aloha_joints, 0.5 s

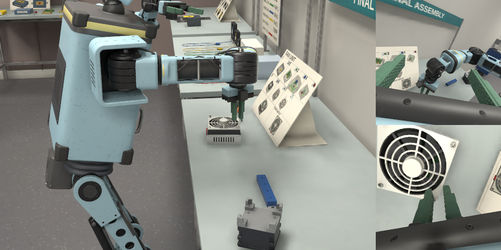R joints 102 13 -102 85 -91 78 -25, 480 -25 99, 1 -1 -100, 99 13 0, 18. L joints 44 47 13 134 -79 64 2, 386 216 460, 49 -87 -7, -86 -49 14, 110. Torso joints 489. Base. Camera -220 -1513 756, 29 87 -39, 94 -33 -2
[0.759, 0.813, 0.231, 2.339, -1.382, 1.118, 0.041, 1.00, 1.787, 0.231, -1.778, 1.486, -1.594, 1.359, -0.442, 0.17, 0.489, 0.000, 0.000, 0.000]

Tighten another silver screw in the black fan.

[0.761, 0.814, 0.230, 2.339, -1.382, 1.118, 0.041, 1.00, 1.788, 0.308, -1.784, 1.578, -1.610, 1.351, -1.461, 0.17, 0.489, 0.000, 0.000, 0.000]
